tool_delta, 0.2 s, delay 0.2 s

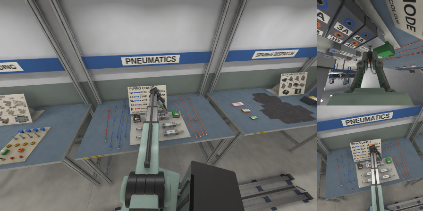R 71 755 818, 50 82 -29, 50 0 87, 10. Base. Camera 852, 0 65 76, 100 0 0

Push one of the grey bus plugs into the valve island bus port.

R508501510500500500490
